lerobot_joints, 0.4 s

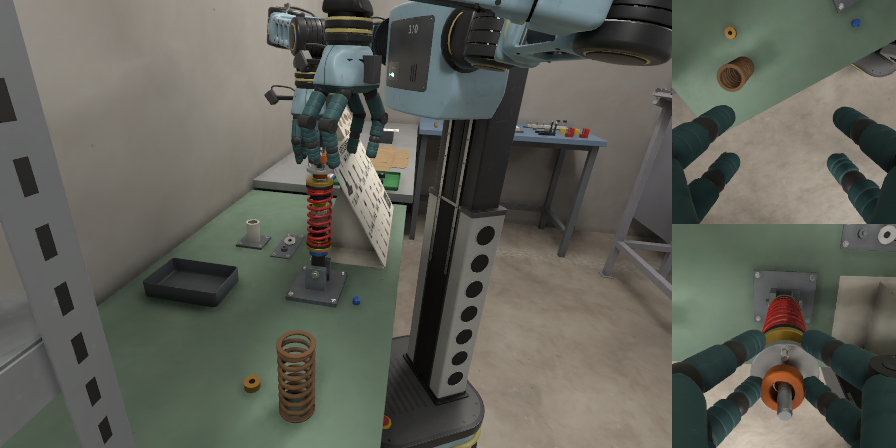R joints 95 5 -96 98 -85 84 30, 358 74 325, -1 0 -100, -45 -89 0, 22, tips 19 -19 131, 19 19 131, -19 19 130, -19 -22 131. L joints 99 84 -88 123 -83 99 -111, 377 338 394, 0 0 -100, -87 -50 0, 63, tips 18 39 131, 19 -40 131, -19 -40 131, -19 40 131. Torso joints 806. Base. Camera 550 828 511, -29 -87 -40, -95 31 3
{"right_j1.pos": 95.4, "right_j2.pos": 4.6, "right_j3.pos": -96.1, "right_j4.pos": 98.1, "right_j5.pos": -85.2, "right_j6.pos": 83.5, "right_j7.pos": 29.6, "right_grip.pos": 20, "right_thumb_x.pos": 18.7, "right_thumb_y.pos": -19.2, "right_thumb_z.pos": 131.2, "right_index_x.pos": 18.6, "right_index_y.pos": 18.9, "right_index_z.pos": 130.7, "right_middle_x.pos": -18.6, "right_middle_y.pos": 19.1, "right_middle_z.pos": 130.4, "right_ring_x.pos": -18.6, "right_ring_y.pos": -21.6, "right_ring_z.pos": 131.4, "left_j1.pos": 98.8, "left_j2.pos": 84.2, "left_j3.pos": -87.6, "left_j4.pos": 122.8, "left_j5.pos": -82.9, "left_j6.pos": 98.8, "left_j7.pos": -110.9, "left_grip.pos": 56, "left_thumb_x.pos": 18.4, "left_thumb_y.pos": 39.5, "left_thumb_z.pos": 130.6, "left_index_x.pos": 18.6, "left_index_y.pos": -39.7, "left_index_z.pos": 131.0, "left_middle_x.pos": -18.6, "left_middle_y.pos": -39.7, "left_middle_z.pos": 130.6, "left_ring_x.pos": -18.6, "left_ring_y.pos": 39.5, "left_ring_z.pos": 130.6, "t1.pos": 806.4, "forward.pos": 0.0, "left.pos": 0.0, "turn_left.pos": 0.0}

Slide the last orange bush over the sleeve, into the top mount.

{"right_j1.pos": 94.9, "right_j2.pos": 4.2, "right_j3.pos": -97.0, "right_j4.pos": 97.9, "right_j5.pos": -86.1, "right_j6.pos": 82.8, "right_j7.pos": 29.9, "right_grip.pos": 38, "right_thumb_x.pos": 18.7, "right_thumb_y.pos": -31.2, "right_thumb_z.pos": 131.2, "right_index_x.pos": 18.6, "right_index_y.pos": 30.9, "right_index_z.pos": 131.7, "right_middle_x.pos": -18.6, "right_middle_y.pos": 3.9, "right_middle_z.pos": 123.1, "right_ring_x.pos": -18.6, "right_ring_y.pos": -3.8, "right_ring_z.pos": 122.5, "left_j1.pos": 98.9, "left_j2.pos": 84.1, "left_j3.pos": -87.5, "left_j4.pos": 122.5, "left_j5.pos": -82.9, "left_j6.pos": 98.8, "left_j7.pos": -111.2, "left_grip.pos": 57, "left_thumb_x.pos": 18.3, "left_thumb_y.pos": 39.6, "left_thumb_z.pos": 130.6, "left_index_x.pos": 18.6, "left_index_y.pos": -40.7, "left_index_z.pos": 130.9, "left_middle_x.pos": -18.6, "left_middle_y.pos": -40.1, "left_middle_z.pos": 130.6, "left_ring_x.pos": -18.6, "left_ring_y.pos": 39.8, "left_ring_z.pos": 130.6, "t1.pos": 805.6, "forward.pos": 0.0, "left.pos": 0.0, "turn_left.pos": 0.0}
